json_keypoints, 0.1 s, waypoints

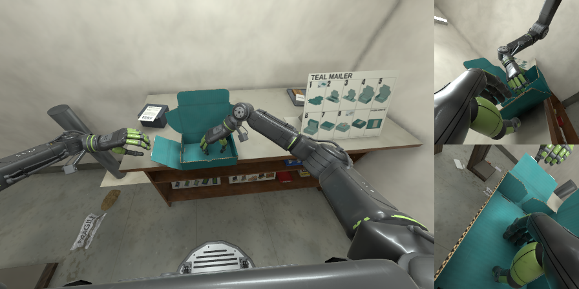R 507 -21 837, 0 1 -100, -4 100 1, 51, tips 16 15 123, 21 80 125, 4 82 125, -13 83 122, -28 85 109. L 474 255 909, 13 -69 -72, -4 72 -70, 36, tips 16 -21 125, 21 -72 126, 4 -73 125, -13 -73 122, -27 -75 109. Base. Head -4 49. Camera 99 -4 1349, 66 -5 -75, -7 -100 0
{"right": {"points": [507.2, -22.4, 956.8, 508.7, -56.9, 836.5, 505.8, 14.1, 837.1], "thumb": [15.6, 15.2, 123.5], "index": [21.3, 80.2, 125.1], "middle": [4.1, 82.3, 124.8], "ring": [-12.8, 83.4, 121.6], "little": [-27.8, 85.2, 109.4]}, "left": {"points": [458.7, 336.9, 995.2, 472.9, 274.8, 889.6, 475.2, 234.3, 928.9], "thumb": [15.5, -21.1, 124.9], "index": [20.9, -72.2, 125.6], "middle": [3.8, -72.9, 125.4], "ring": [-12.5, -73.5, 121.7], "little": [-27.4, -75.0, 109.0]}, "base": [0.0, 0.0, 0.000], "head": [-0.069, 0.850]}

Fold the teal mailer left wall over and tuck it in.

{"right": {"points": [506.3, -24.1, 946.6, 507.6, -61.3, 826.6, 504.6, 13.0, 826.6], "thumb": [15.5, 12.0, 123.9], "index": [21.2, 82.1, 125.5], "middle": [4.1, 82.1, 124.9], "ring": [-12.7, 83.5, 121.5], "little": [-27.7, 84.8, 109.3]}, "left": {"points": [458.2, 352.0, 965.7, 481.4, 289.2, 862.2, 483.8, 249.6, 901.9], "thumb": [15.6, -21.2, 124.9], "index": [21.0, -72.2, 125.7], "middle": [3.8, -72.0, 124.9], "ring": [-12.5, -74.2, 121.7], "little": [-27.3, -75.2, 109.0]}, "base": [0.5, 0.0, 0.000], "head": [-0.078, 0.848]}
